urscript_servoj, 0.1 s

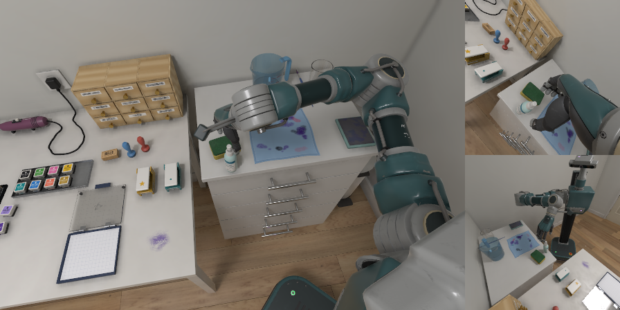R joints 101 61 -83 124 -113 99 -96, 491 -210 963, 0 0 -100, 90 -43 0, 68, tips 15 5 124, 21 88 126, 4 88 125, -12 89 122, -28 91 109. Torso joints 555. Camera 216 89 1473, 38 -43 -82, -80 -60 -6
servoj([1.7700, 1.0603, -1.4450, 2.1707, -1.9753, 1.7319, -1.6755])
rq_move(74)
set_thumb([0.015, 0.005, 0.124])
set_index([0.021, 0.088, 0.126])
set_middle([0.004, 0.088, 0.125])
set_ring([-0.012, 0.089, 0.122])
set_little([-0.028, 0.091, 0.109])
set_torso([0.555])

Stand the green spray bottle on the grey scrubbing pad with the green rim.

servoj([1.7513, 1.0622, -1.4553, 2.1718, -1.9969, 1.7155, -1.6703])
rq_move(92)
set_thumb([0.015, 0.010, 0.124])
set_index([0.021, 0.083, 0.126])
set_middle([0.004, 0.084, 0.125])
set_ring([-0.012, 0.083, 0.122])
set_little([-0.028, 0.085, 0.110])
